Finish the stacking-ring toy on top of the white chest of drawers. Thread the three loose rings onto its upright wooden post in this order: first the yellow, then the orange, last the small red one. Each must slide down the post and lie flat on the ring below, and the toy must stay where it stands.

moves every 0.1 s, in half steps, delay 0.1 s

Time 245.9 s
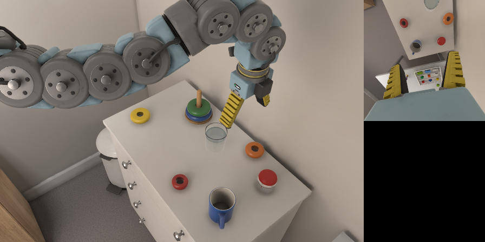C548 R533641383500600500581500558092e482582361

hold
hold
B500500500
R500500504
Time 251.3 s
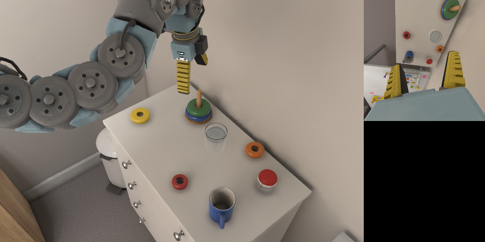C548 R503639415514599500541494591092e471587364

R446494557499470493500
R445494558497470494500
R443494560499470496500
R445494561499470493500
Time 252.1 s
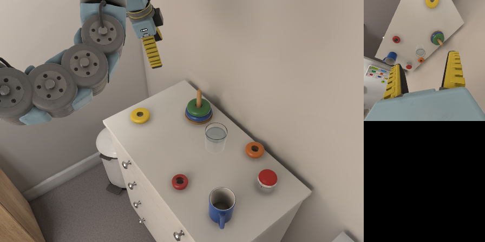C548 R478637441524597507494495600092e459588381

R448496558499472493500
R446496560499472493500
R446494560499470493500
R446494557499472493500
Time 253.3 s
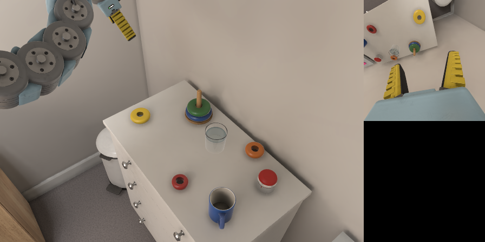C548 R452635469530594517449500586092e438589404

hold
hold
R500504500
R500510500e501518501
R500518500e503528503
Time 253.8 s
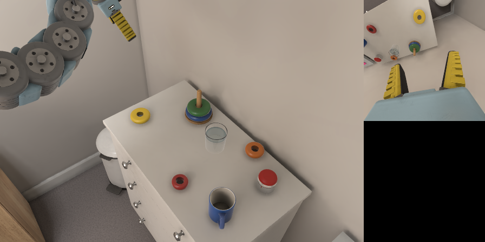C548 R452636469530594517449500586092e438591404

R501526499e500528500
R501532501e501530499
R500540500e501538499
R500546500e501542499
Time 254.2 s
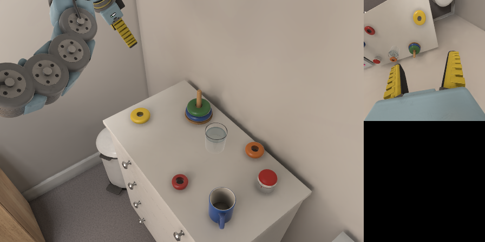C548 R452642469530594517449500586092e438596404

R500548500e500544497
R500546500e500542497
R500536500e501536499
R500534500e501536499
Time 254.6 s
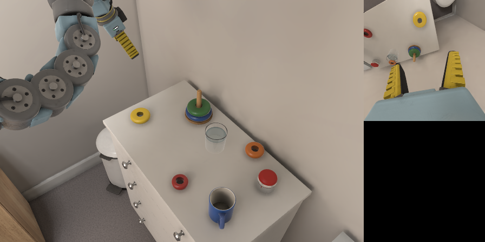C548 R452653469530594517449500586092e438606403

R500538500e501538499
R500540500e501540499
R500540500e500540500
R500538500e500538500
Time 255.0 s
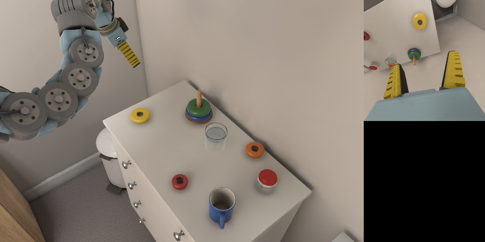C548 R452661469530594517449500586092e438615403

R500538500e501536499
R500536500e501536499
R500536500e500538500
R500538500e500538500
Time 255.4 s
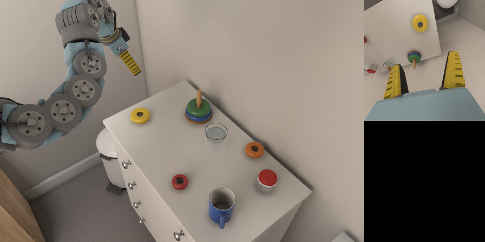C548 R452670469530594517449500586092e438623403

R500538500e501536499
R500536500e501536499
R500536500e500536500
R500538500e500538500
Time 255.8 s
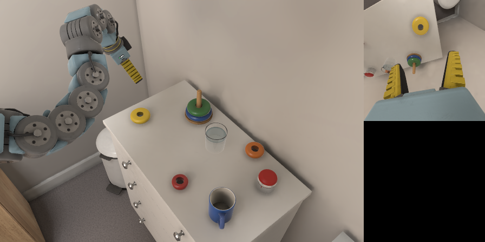C548 R452678469530594517449500586092e438632403

R500538500e500538500
R500536500e501536501
R500538500e501540501
R500544500e500544500
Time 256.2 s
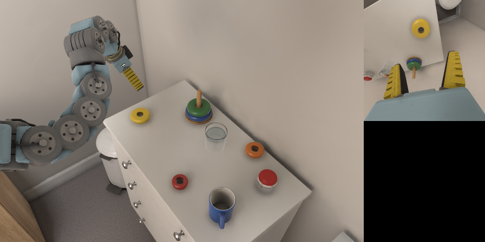C548 R452687469530594517449500586092e438640403

R500544500e500542500
R500544500e500542500
R500544500e500544500
R500542500e500544500
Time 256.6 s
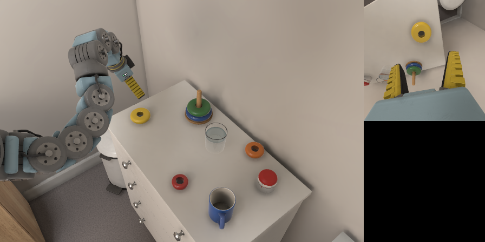C548 R452697469530594517449500586092e438650403

R500542500e500544500
R500542500e500542500
R500544500e500544500
R500542500e500542500
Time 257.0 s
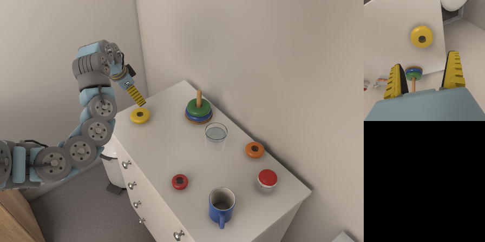C548 R452706469530594517449500586092e438660403

R500536500e503538500
R500528500e503534503
R500520500e501524501
R500514500e501514499
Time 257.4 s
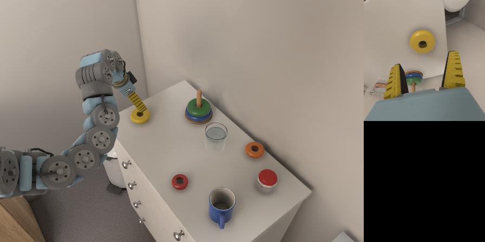C548 R452714469530594517449500586092e438668404

hold
hold
hold
hold
R501508501
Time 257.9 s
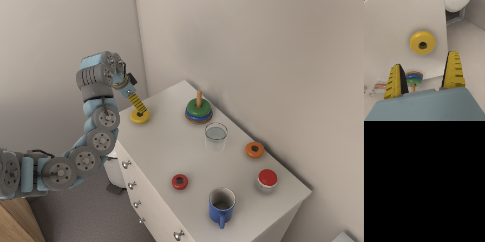C548 R452715469530594517449500586092e438670404

R503516503
R503522503
R506528503
R507536504
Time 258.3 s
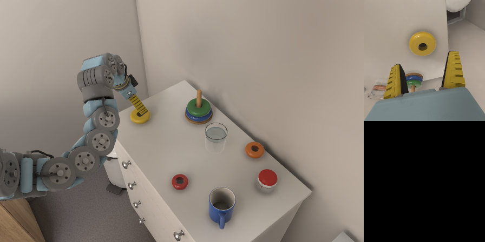C548 R452718469530594517449501586092e438672404

R506540506
R503538506
R503536503
R503532500
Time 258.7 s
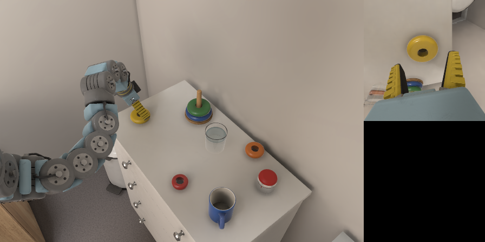C548 R454726470529594517449501586092e436676404

R500526500
R499520499501498501500
R497514500
R500508500
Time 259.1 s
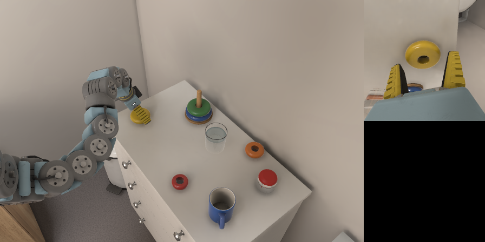C548 R454733470529594517449500586092e436680403

hold
hold
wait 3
R500502500
R499504499
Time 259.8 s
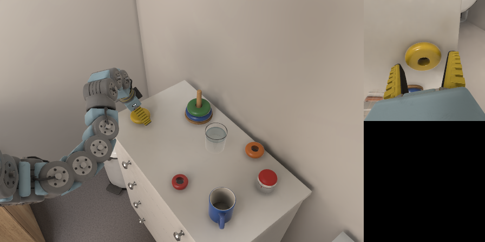C548 R454733470529594517449500586092e436680403

R499504499
R500504500
R500504500
hold
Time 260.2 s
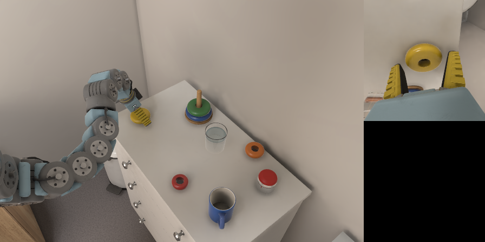C548 R454734470529594517449500586092e435681402

R500504500
R500504500
R500504500
hold
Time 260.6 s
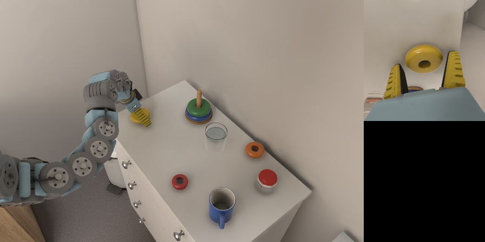C548 R454735470529594517449500586092e435681402

hold
R500502500
R500502500
hold
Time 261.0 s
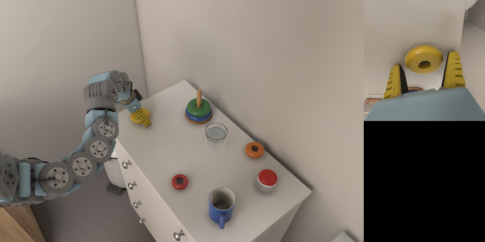C548 R454736470529594517449500586092e435682402

hold
R500500500500500500479
hold
hold
hold
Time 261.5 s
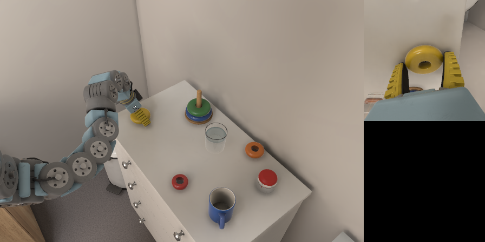C548 R454736470529594517449500586077e435682402

hold
hold
hold
R500500500500500500490
hold
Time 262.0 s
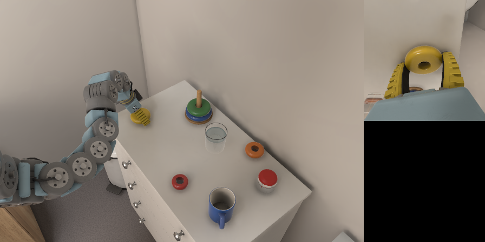C548 R454736470529594517449500586076e435682402

hold
hold
hold
R501488501
R503476500
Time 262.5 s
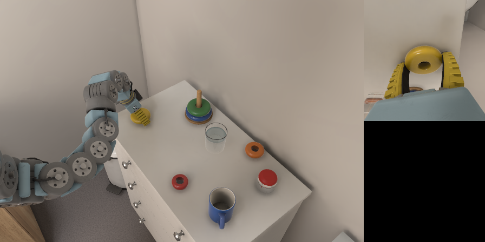C548 R454736470529594517449500586075e435682402

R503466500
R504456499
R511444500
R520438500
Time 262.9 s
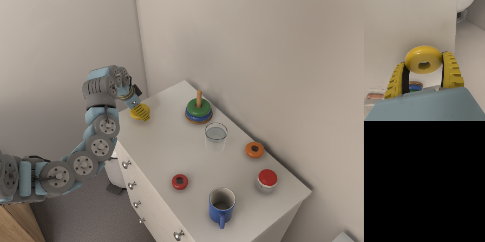C548 R454728470529594518448499586075e437678402

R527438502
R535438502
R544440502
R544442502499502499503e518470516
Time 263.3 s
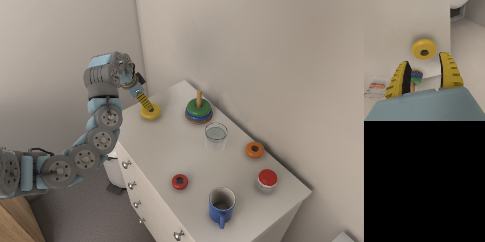C548 R460714470529594518449499586068e441669404

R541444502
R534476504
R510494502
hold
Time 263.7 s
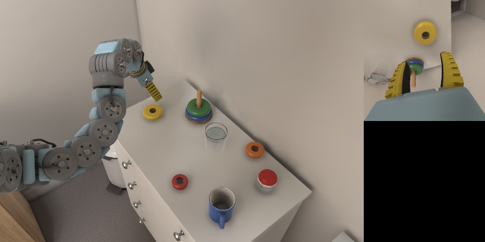C548 R468703471529594517449500586071e444662407

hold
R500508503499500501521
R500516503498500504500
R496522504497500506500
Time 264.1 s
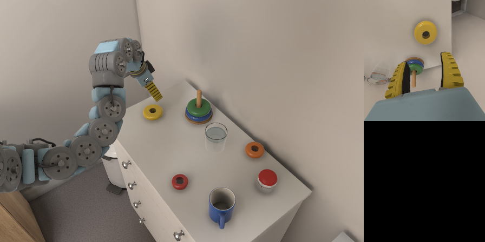C548 R468704471528594516449500586084e443663408

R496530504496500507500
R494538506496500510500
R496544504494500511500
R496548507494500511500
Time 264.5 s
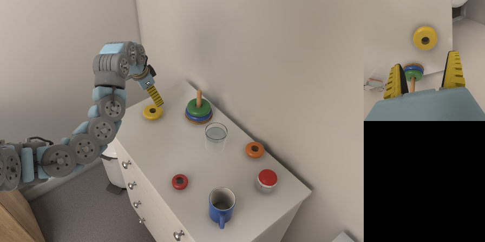C548 R468711472523596514449500586092e442665410

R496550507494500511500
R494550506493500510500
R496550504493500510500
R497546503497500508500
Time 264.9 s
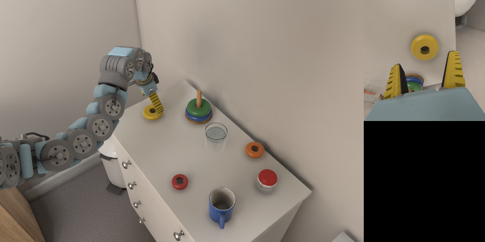C548 R467722473514599508449500586092e439668416

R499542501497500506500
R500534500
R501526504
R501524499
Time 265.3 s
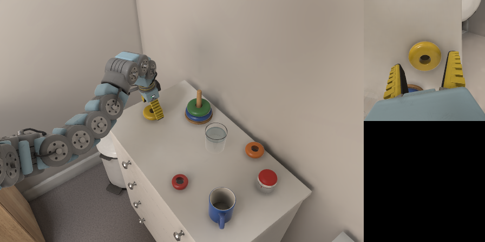C548 R466731474509599505449500586092e438671419

R499520499
hold
hold
hold
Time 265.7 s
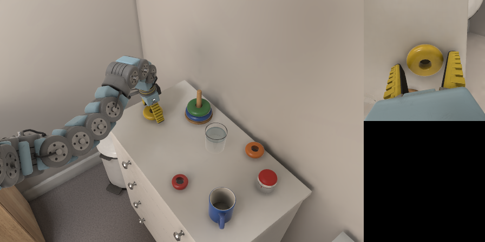C548 R466735474509599505449500586092e437674419

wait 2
R500502500
R500506500
R500506500
R499504501
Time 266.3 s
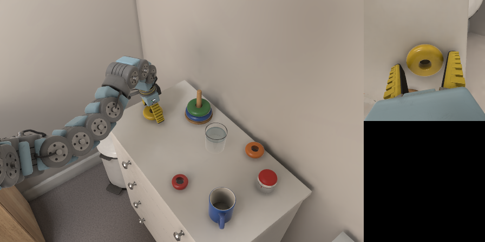C548 R466736474509599505449500586092e437674419

R500504500
R501504501
R501504501
hold
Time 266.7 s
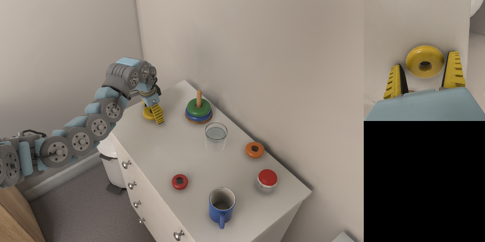C548 R466737474509599505449500586092e437675419

R500502500
R500504500
R500504500
R500500500
